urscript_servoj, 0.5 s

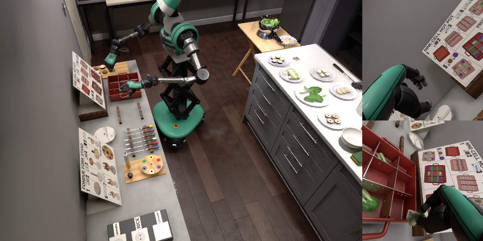R joints 34 33 -39 102 42 -59 -16, 538 -95 129, 26 -7 -96, 60 79 10, 0, tips 15 36 124, 17 51 125, 6 44 67, -10 41 59, -21 40 54. L joints -9 58 6 114 42 -19 3, 541 348 234, 67 1 -74, -70 34 -63, 31, tips 15 -24 124, 23 -70 125, 6 -70 125, -10 -40 66, -22 -38 59. Torso joints 331. Base. Camera 767 1719 1435, -29 -61 -74, -90 43 0
servoj([0.5976, 0.5844, -0.6886, 1.7729, 0.7397, -1.0342, -0.2766]) # right
rq_move(255) # right
set_thumb([0.015, 0.036, 0.124]) # right
set_index([0.017, 0.051, 0.125]) # right
set_middle([0.006, 0.044, 0.067]) # right
set_ring([-0.010, 0.041, 0.059]) # right
set_little([-0.021, 0.040, 0.054]) # right
servoj([-0.1599, 1.0073, 0.1049, 1.9920, 0.7359, -0.3374, 0.0437]) # left
rq_move(173) # left
set_thumb([0.015, -0.024, 0.124]) # left
set_index([0.023, -0.070, 0.125]) # left
set_middle([0.006, -0.070, 0.125]) # left
set_ring([-0.010, -0.040, 0.066]) # left
set_little([-0.022, -0.038, 0.059]) # left
set_torso([0.331])
set_base([0.000, 0.000, 0.0000])

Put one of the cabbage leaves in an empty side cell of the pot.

servoj([0.6703, 0.2588, -0.7255, 1.5782, 0.4519, -1.1501, 0.1507]) # right
set_thumb([0.017, 0.047, 0.121]) # right
set_index([0.019, 0.040, 0.121]) # right
set_middle([0.006, 0.045, 0.064]) # right
set_ring([-0.010, 0.043, 0.056]) # right
set_little([-0.021, 0.041, 0.052]) # right
servoj([-0.1607, 1.0080, 0.1051, 1.9919, 0.7371, -0.3358, 0.0434]) # left
rq_move(172) # left
set_middle([0.006, -0.069, 0.125]) # left
set_little([-0.021, -0.038, 0.059]) # left
set_base([0.000, 0.000, 0.0001])
